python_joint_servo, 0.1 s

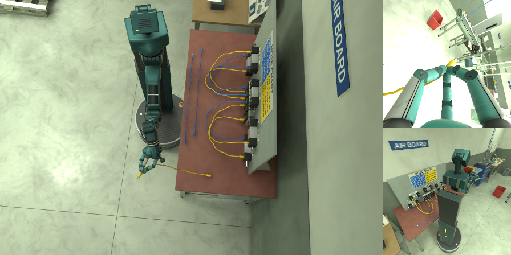R joints 15 45 109 14 -105 80, 656 -189 506, 64 -61 -47, -43 -79 44, 0, tips 0 -10 154, 5 3 152, -8 5 154. Torso joints 830. Base. Camera 973 -48 2122, -29 10 -95, 25 97 3
arm.servo_j([0.254, 0.779, 1.904, 0.237, -1.826, 1.388])
arm.gripper.move(0.000)
arm.move_thumb(0.000, -0.010, 0.154)
arm.move_index(0.005, 0.003, 0.152)
arm.move_middle(-0.008, 0.005, 0.154)
torso.move(0.830)
base.move(0.000, 0.000, 0.000)

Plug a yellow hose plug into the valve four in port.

arm.servo_j([0.254, 0.777, 1.903, 0.237, -1.824, 1.387])
arm.move_thumb(0.000, -0.001, 0.149)
arm.move_index(-0.001, -0.001, 0.148)
arm.move_middle(0.003, -0.002, 0.148)
torso.move(0.835)
